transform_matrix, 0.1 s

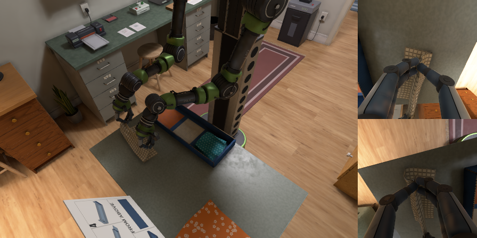R 611 -93 89, 10 -1 -99, -99 9 -10, 0, tips 0 -7 146, 12 5 147, -12 5 147. L 615 118 89, 10 1 -100, 99 7 10, 0, tips 0 7 147, 12 -5 148, -12 -6 148. Base. Camera 828 678 950, -38 -52 -77, -75 65 -7
right matrix: -0.090 -0.991 0.102 0.611 -0.996 0.089 -0.005 -0.093 -0.004 -0.102 -0.995 0.089; gripper: 0.000; thumb: 0.000 -0.007 0.146; index: 0.012 0.005 0.147; middle: -0.012 0.005 0.147
left matrix: -0.071 0.993 0.099 0.615 0.997 0.070 0.010 0.118 0.003 0.100 -0.995 0.089; gripper: 0.000; thumb: 0.000 0.007 0.147; index: 0.012 -0.005 0.148; middle: -0.012 -0.006 0.148
base: 0.000 0.000 0.000

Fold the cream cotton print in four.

right matrix: -0.082 -0.990 0.113 0.621 -0.997 0.081 -0.012 -0.093 0.003 -0.113 -0.994 0.104; gripper: 0.001; thumb: 0.000 0.001 0.143; index: 0.012 -0.004 0.144; middle: -0.012 -0.001 0.144
left matrix: -0.071 0.992 0.108 0.625 0.997 0.070 0.010 0.118 0.003 0.109 -0.994 0.105; thumb: 0.000 -0.003 0.142; index: 0.012 0.005 0.144; middle: -0.012 0.003 0.144
